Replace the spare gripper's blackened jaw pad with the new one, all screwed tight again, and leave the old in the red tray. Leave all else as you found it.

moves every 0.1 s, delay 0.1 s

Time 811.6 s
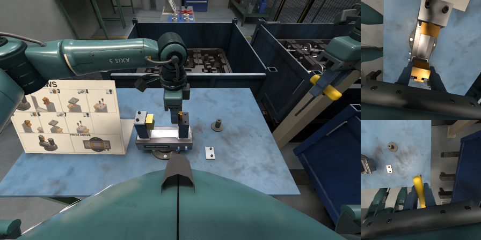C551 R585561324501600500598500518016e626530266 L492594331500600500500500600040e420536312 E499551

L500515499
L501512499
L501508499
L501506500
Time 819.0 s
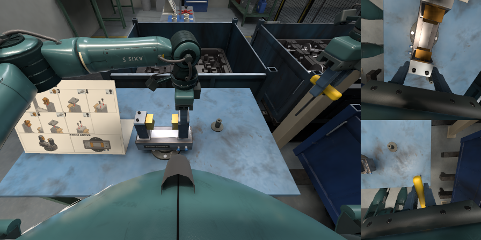C551 R585561324501600500598500518016e626530265 L500592331501600500501500600056e426535313 E499551

L500500500
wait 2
L500502500
L500504500500499500500
L500505500
L500505500
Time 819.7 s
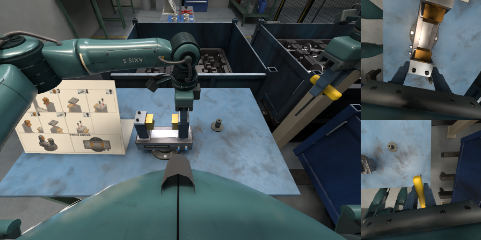C551 R585561324501600500598500518016e626530265 L500593331501600500500500600056e426536313 E499551

L500504499
L500503499
L500502500
hold
hold
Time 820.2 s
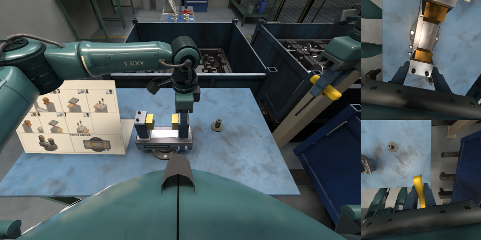C551 R585561324501600500598500518016e626530266 L500595331500600500500500600056e427537314 E499551

L500502500500500500514
L500502500500500500509
hold
hold
L500494500
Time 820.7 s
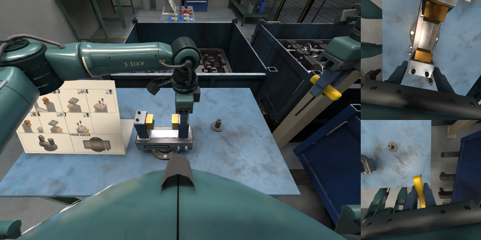C551 R585561324501600500598500518016e626530265 L500595331500600500500500600065e427537313 E499551

L500485500
L500482499500492500460
L500490499500479500460
L501496499500467500462
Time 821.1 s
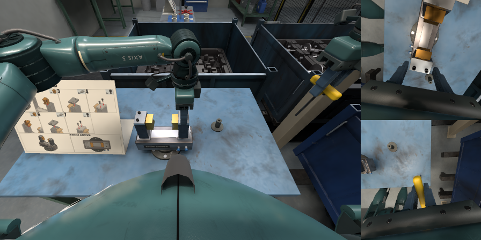C551 R585561324501600500598500518016e626530266 L500591331500600500496500600056e426535313 E499551

L501499499500457500500
L501498498500452500500
L500498498500450500500e501495500
L500498498500449500500e501494500
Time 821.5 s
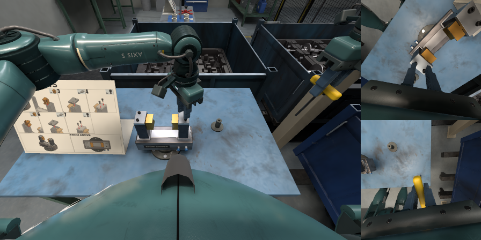C551 R585561324501600500598500518016e626530266 L500589330500600500434500575018e427533313 E499551

L501499498500449500500
L501498498500450500500
L500498498500450500500
L500498498500450500500
